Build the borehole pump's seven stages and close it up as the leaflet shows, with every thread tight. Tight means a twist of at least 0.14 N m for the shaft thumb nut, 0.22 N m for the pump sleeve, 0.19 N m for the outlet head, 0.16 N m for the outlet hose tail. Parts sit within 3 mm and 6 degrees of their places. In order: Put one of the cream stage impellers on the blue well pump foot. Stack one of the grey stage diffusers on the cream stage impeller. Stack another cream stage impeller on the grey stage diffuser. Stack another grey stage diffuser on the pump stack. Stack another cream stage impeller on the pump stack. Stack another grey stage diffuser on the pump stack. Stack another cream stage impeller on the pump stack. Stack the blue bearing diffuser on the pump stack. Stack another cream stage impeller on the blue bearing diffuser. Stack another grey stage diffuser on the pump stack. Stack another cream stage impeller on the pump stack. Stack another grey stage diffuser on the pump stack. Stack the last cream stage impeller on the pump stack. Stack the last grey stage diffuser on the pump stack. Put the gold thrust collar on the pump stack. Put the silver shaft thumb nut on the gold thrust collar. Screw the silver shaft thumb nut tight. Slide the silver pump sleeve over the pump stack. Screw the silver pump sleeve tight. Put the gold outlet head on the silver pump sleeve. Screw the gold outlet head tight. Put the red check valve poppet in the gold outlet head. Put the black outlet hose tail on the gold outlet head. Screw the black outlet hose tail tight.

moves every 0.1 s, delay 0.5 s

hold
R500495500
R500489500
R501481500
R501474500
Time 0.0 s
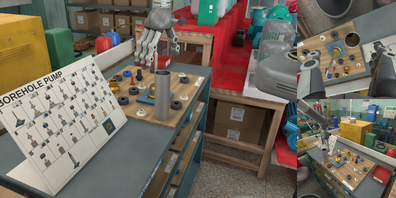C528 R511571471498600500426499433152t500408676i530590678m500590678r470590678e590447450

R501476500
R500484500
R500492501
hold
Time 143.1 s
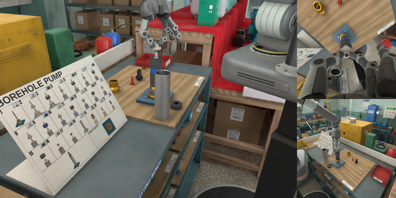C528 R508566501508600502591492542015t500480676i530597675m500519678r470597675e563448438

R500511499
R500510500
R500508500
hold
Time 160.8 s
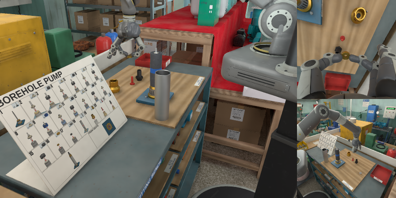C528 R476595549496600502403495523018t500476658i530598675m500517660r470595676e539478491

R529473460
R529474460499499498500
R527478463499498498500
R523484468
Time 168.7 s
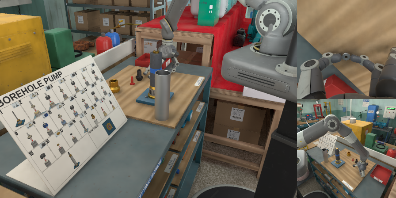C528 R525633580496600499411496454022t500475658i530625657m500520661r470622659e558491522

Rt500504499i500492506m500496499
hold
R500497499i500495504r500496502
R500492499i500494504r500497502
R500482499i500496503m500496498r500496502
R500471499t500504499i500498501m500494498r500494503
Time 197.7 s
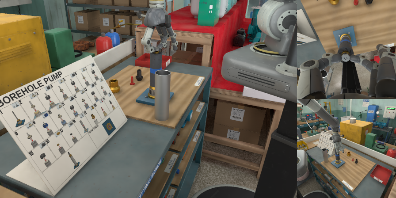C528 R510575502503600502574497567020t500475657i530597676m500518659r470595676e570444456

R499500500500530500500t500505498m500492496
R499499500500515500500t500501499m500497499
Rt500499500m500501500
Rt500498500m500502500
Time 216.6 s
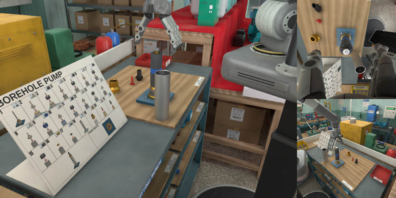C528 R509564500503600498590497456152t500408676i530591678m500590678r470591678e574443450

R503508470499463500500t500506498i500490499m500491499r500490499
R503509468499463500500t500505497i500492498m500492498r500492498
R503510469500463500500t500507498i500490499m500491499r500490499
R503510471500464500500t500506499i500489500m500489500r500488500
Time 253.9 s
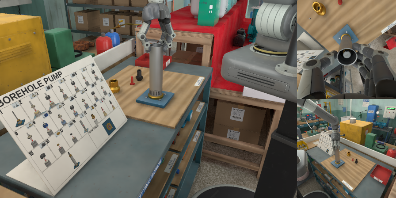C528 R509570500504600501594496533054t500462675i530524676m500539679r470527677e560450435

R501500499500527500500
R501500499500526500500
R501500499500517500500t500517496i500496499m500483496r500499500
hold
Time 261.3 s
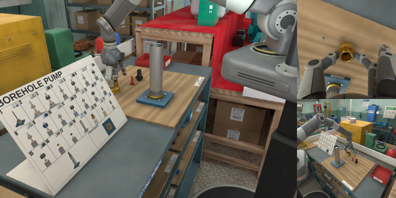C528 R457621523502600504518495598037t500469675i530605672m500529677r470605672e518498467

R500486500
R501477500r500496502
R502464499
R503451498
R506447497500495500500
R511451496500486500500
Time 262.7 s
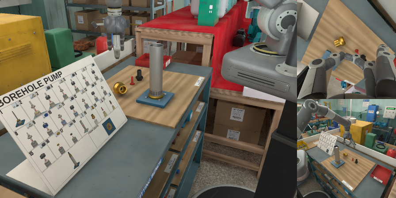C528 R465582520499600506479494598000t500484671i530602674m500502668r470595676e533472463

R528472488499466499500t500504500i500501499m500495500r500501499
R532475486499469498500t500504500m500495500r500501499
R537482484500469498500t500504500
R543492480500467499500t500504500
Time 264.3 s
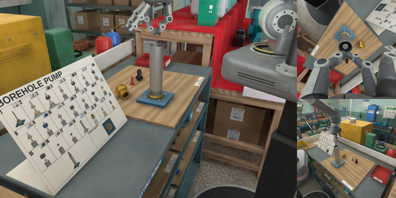C528 R508553501495600500403495478000t500489675i530612668m500506678r470616664e587440457

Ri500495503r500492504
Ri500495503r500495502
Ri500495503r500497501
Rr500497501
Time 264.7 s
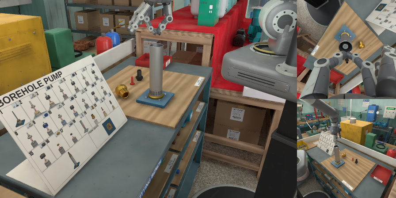C528 R508553501495600500402495478000t500489675i530608670m500506678r470606671e586440457

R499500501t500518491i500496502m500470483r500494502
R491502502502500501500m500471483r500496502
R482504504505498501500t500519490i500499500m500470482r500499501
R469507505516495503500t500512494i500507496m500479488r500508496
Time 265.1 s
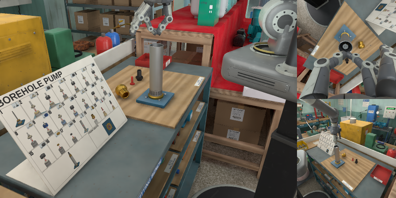C528 R508553501495600500402495478000t500489675i530604672m500506678r470597675e586440457

R459510507526491507500t500504498i500515490m500493496r500520489
R458512505528490509500t500489501i500516490m500513500r500523487
R460514505526491509500t500480500i500516489m500523500r500521486
R464516505523492509500t500494501i500513490m500508501r500514489
R472518503519493508500t500492500i500508493m500509500r500506495e474509479
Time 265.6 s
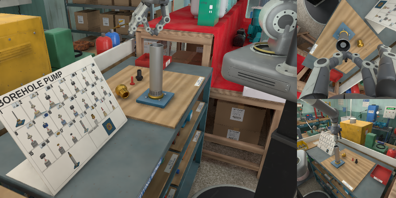C528 R504554503495600503403495477000t500489675i530599675m500506678r470593677e584440457

R478520502516494508500t500488500m500511500r500505496e473512474
R480521502515494508500t500489500i500503497m500509500
R485521502513495507500t500494500m500506500r500502498
R490520502511496506500t500490500i500504496m500510500r500502498
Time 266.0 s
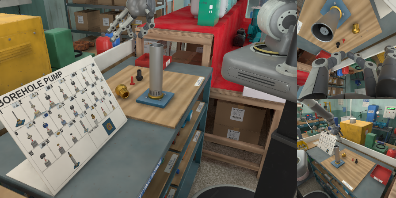C528 R486559506482590539407497463012t500481676i530617664m500516677r470618663e575442453

R494520501510496505500t500485500m500516500
R494520501510496505500m500513500r500503497
R494520501509496505500t500498500m500501500
R494526501507497504500t500495500m500504500
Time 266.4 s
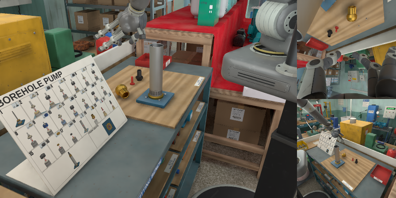C528 R474568508469576557411498455037t500469676i530622660m500529678r470623659e563448443

R495533501505498503500m500503500e471528491
R496537501e471528496
R498538499e474527500
R500538500e476526502
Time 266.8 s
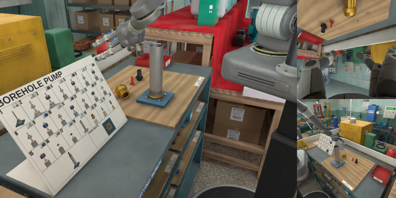C528 R470576508460564566414498449063t500457676i530622659m500543678r470622659e551457429

R501538500e478527503
R500537500e479527504
R501536500e480527504
R501529500e485522503
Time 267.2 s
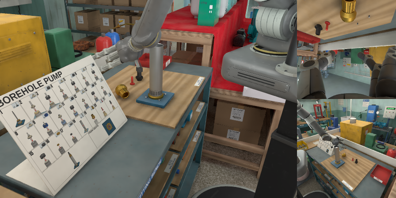C528 R468590509455557569415499447069t500453676i530622659m500545678r470622659e539469424

R501519501e491515503
R501510500e495508502
hold
R500500500
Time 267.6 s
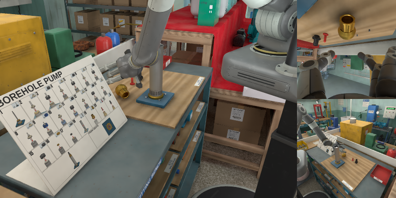C528 R468607509455557569415499447071t500452676i530622659m500546678r470622659e528482425

hold
hold
R501504499
R502508498
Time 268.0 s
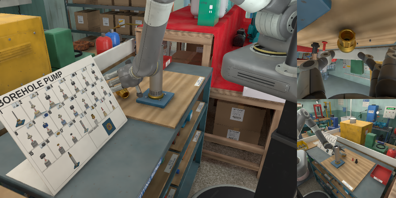C528 R468617509455557569416499446071t500452676i530622659m500546678r470622659e524489426

R501510499
R501511500
R501512500500499500500
R500511500
R500509501
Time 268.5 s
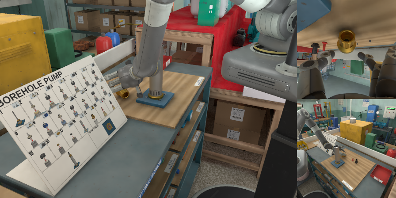C528 R468617508455557569416499446071t500452676i530622659m500546678r470622659e523490426

R500507500
R500504500
Rt500504500i500503497m500496500r500502498
Rt500506500m500494500
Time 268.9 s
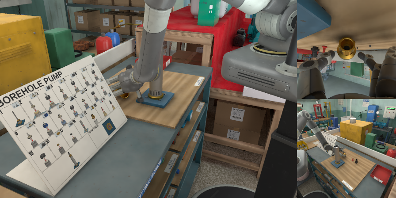C528 R468622508455557569416499446071t500452676i530622659m500546678r470622659e521494426

Rt500506499i500502499m500491499r500501499
Rt500503500i500503497m500497500r500503497
Rt500505500m500495500
Rm500500501
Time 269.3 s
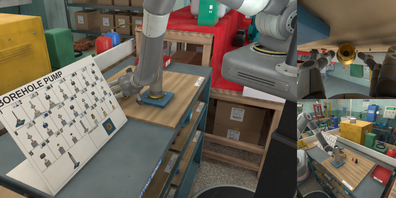C528 R468626508455557569416499446071t500452676i530622659m500546678r470622659e520496427

Rt500501500m500498500
Rt500509498i500496503m500484496r500502499
Rt500518496i500493506m500470491r500498502
Rt500523494i500492506m500464488r500494505
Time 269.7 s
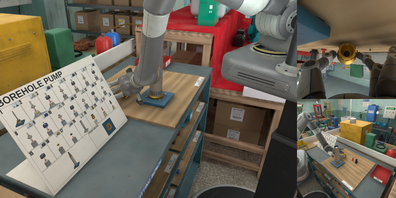C528 R468626508454557569416499446059t500457676i530623659m500539678r470621661e520496427

Ri500492506m500466489r500492506
R501499500t500523494i500492506m500466489r500492506
R500495499t500522495i500492505m500467490r500493505
R499491499t500520495i500492505m500468491r500492505e504494496
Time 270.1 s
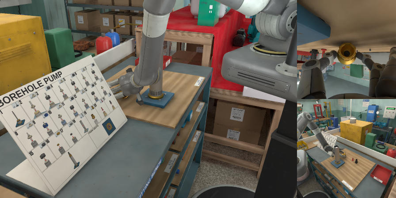C528 R468626508454557569416498446055t500460676i530623658m500538678r470621660e520496427

R498485500i500492505m500469491e506490496
R499483500t500519495i500492505m500470491r500495503e507487498
R501487501t500517496i500492504m500472492r500494503
Ri500491504m500473492
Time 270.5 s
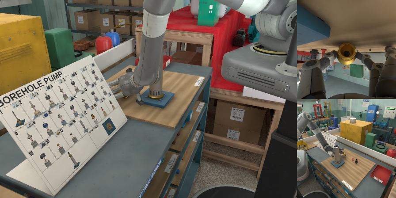C528 R468626508455557569416499446052t500461676i530613666m500537678r470613666e520496427

Rt500516496m500474493r500495502
Rr500495502
R500498500499501500500r500495502
R501496503496502498500
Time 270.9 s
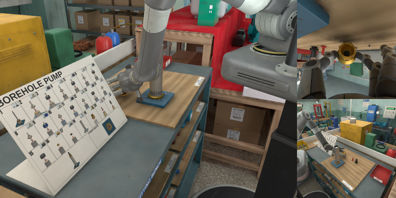C528 R468622508454557569416498446053t500461676i530605671m500537678r470606671e522493426

R501494505492502496500
R500494506489503494500
R500496505487504493500
R500497503487504493500e506486514
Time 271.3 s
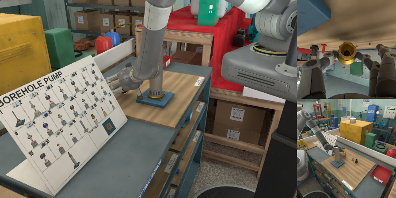C528 R468620508455557569416499446053t500461676i530595676m500537678r470598675e522492426

R501496502489503494500e504491508
R501497502491502496500e502497501
R499498501493502498500
R498498501494501498500e502493520
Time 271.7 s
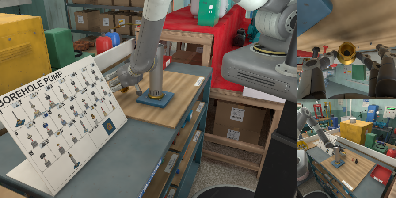C528 R468619510461566564414498449053t500461676i530595676m500537678r470595676e524486432

R500498501494501498500t500515496m500475493
R502498502494502497500e508485546
R501498502494502497500
R500497500494501497500
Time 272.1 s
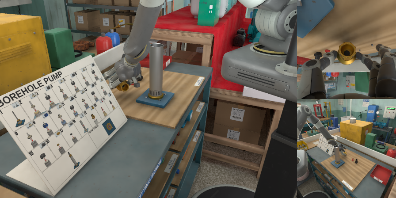C528 R468618512470579553411497454053t500461676i530595676m500537678r470595676e526482435

R500497501494501498500
R500497502494502498500t500516496m500474492
R501498502492502497500
R500498503489502496500
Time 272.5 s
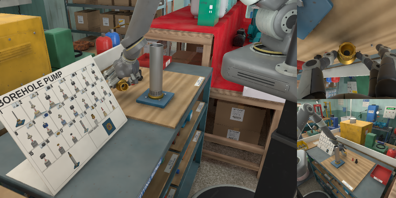C528 R468619512473584547410496456053t500461676i530595676m500537678r470595676e528477448

R501498504487503496500
R500498504487503496500
R500499504487503496500
R499499505484504495500
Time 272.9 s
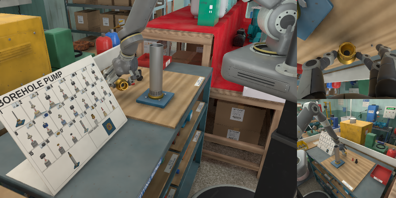C528 R468618513478589540409496459053t500461676i530595676m500537678r470595676e532474464

R500499508480505495500
R500500510476506495500
R500501510473507494500
R500502509471508495500
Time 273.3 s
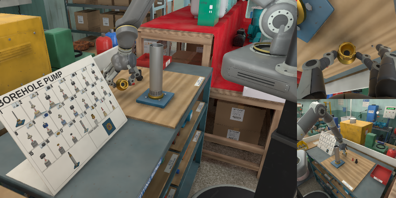C528 R468618514486596524407495463053t500461676i530595676m500537678r470595676e538476485

R500502508470508496500
R502503508469507497500
R502504507469507498500
R501506507473507498500
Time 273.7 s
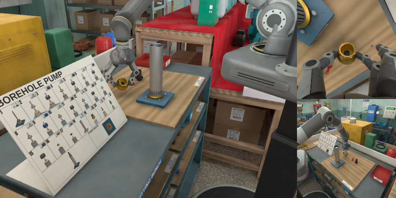C528 R468619517494600497404494472053t500461676i530595676m500537678r470595676e544485506

R501507508480506499500
R501509505488504500500
R501512502495501500500
R501512500
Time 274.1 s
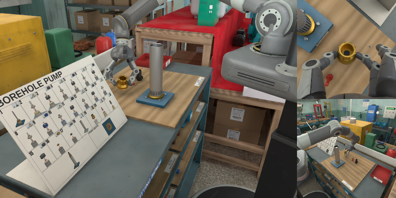C528 R468619519498591459402491484053t500461676i530595676m500537678r470595676e548508522

R500509500
R501505501
R501503501
R501502500
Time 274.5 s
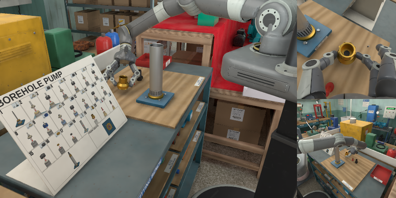C528 R468622523494571430401489497053t500461676i530595676m500537678r470595676e548530527

hold
hold
hold
R500499500
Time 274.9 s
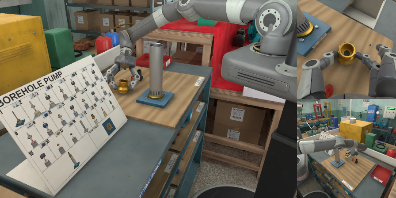C528 R468628523494570428401489497053t500461676i530595676m500537678r470595676e547535526

R500500500t500509498m500485496
Rt500501500m500498500
Rt500499500m500501500
R500500500500499500500t500497500m500502500
Rt500496500m500502500
Rt500493500i500507497m500506500r500507497
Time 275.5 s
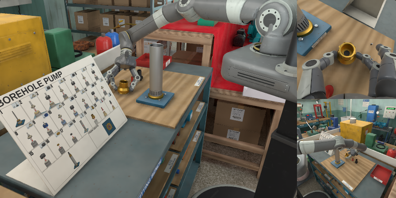C528 R468629523494570429401489498053t500461676i530595676m500537678r470595676e547535526

Rt500492500i500518490m500508500r500515492
Ri500520489m500506500r500518490
R500498500i500519487r500516489
R500493499i500512491r500514489
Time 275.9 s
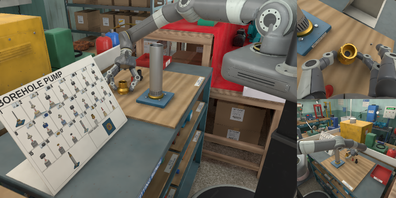C528 R468628523494570429401489497057t500460676i530595676m500540678r470595676e546535526

R501487500i500508493r500510492
R501482500r500507495
R500482500i500503498
R500487500
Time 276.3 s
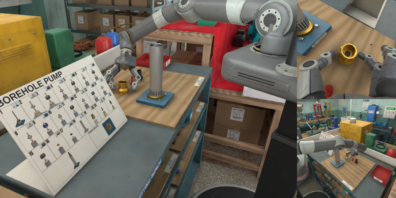C528 R468629523495570428401489497071t500452676i530611668m500547678r470609669e546536526

R500492500r500501499
hold
hold
hold
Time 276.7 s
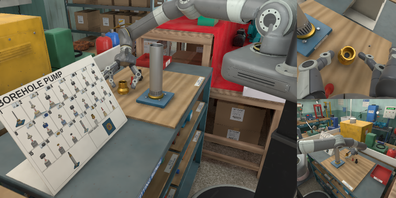C528 R469625523495570429401489497073t500451676i530622659m500547678r470623658e547531526

R499500500
hold
R500500500
hold
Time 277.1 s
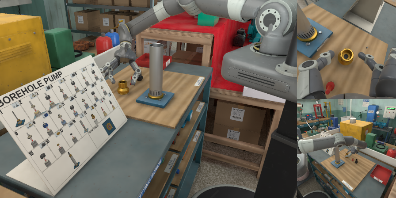C528 R469620523495570429401489497073t500451676i530625657m500547678r470623659e548528527

hold
R500494499507501499500t500502500m500497499r500501499
R500488498515501499500t500506500i500498502m500491499r500499500e511457502
R500483496522501500500t500502500i500500499m500497500r500502498e517446501
R500484496528502499500t500511499i500498502m500485498r500501499e519442496
R499484496532503499500t500503500i500501499m500499500r500505496e511439485
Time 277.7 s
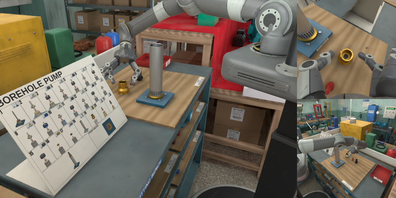C528 R468620523495570428401489497073t500451676i530625657m500547678r470623659e548528526

R498486494534502499500t500507500i500502499m500490499r500503497e498438468
R499489494529501499500t500500501i500503497m500504501r500504496e489449461
R499493497520501500500r500502498
R500498500512501500500t500498500
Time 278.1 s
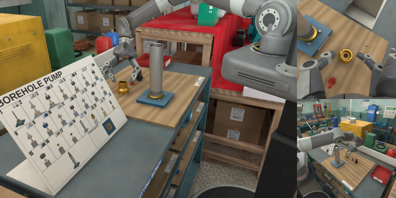C528 R468616522495583444400491496065t500454676i530624658m500542678r470620661e552513527

R500501501507500500500
R499505499504500500500
R500510499
R500511500
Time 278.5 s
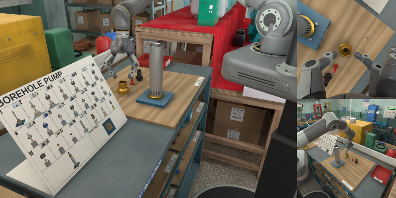C528 R468610520495599488400495496052t500460676i530623659m500535677r470623658e552488516

R500506501
hold
hold
hold
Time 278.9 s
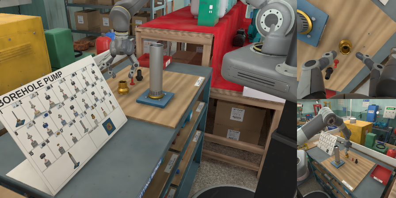C528 R468610521495600500400495497058t500458676i530625657m500539678r470625657e550484509

hold
R501504500
R501508499
R501513499
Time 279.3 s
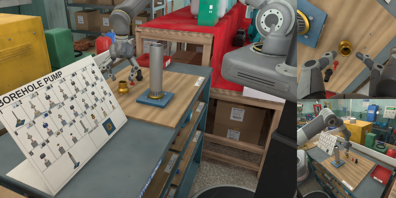C528 R468613521495600501400495497058t500458676i530625657m500539678r470625657e549485510

R501515500
R501512500
R500507500
R500503500500500500500
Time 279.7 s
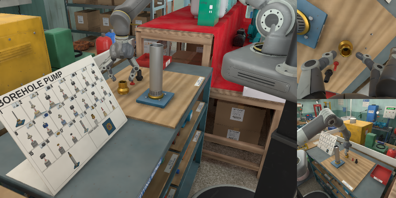C528 R468614521495600501400495497058t500458676i530625657m500539678r470625657e548485510

R500501500t500504500m500496500
Rt500505500m500495500
hold
R500500500500499500500t500505500m500495500
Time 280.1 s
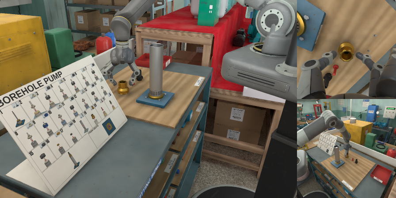C528 R468620521495600501400495497058t500458676i530625657m500539678r470625657e547488511

Rt500505500m500495500
Rt500505500m500495500
Rt500505500m500496500
Rt500505500m500501500
